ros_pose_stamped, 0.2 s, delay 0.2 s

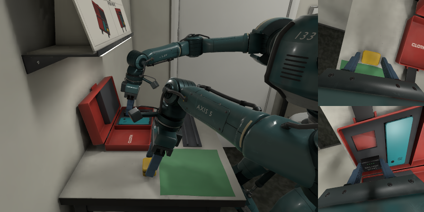R 619 -134 29, 21 0 -98, 0 100 0, 49. L 514 183 26, 34 2 -94, 5 -100 0, 61. Base. Camera 479 593 378, 2 -91 -42, -100 -2 -1
right_pose: {position: {x: 0.6193, y: -0.1344, z: 0.0294}, orientation: {x: 0.000, y: 0.995, z: -0.002, w: 0.103}}
right_gripper: {position: 0.0493}
left_pose: {position: {x: 0.5137, y: 0.1825, z: 0.0259}, orientation: {x: -0.984, y: -0.025, z: -0.174, w: 0.006}}
left_gripper: {position: 0.0612}
base: {forward: 0.0000, left: 0.0000, turn_left: 0.000}

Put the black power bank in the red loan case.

right_pose: {position: {x: 0.6193, y: -0.1345, z: 0.0294}, orientation: {x: 0.000, y: 0.995, z: -0.002, w: 0.103}}
right_gripper: {position: 0.0633}
left_pose: {position: {x: 0.5138, y: 0.1826, z: 0.0258}, orientation: {x: -0.984, y: -0.025, z: -0.174, w: 0.006}}
left_gripper: {position: 0.0552}
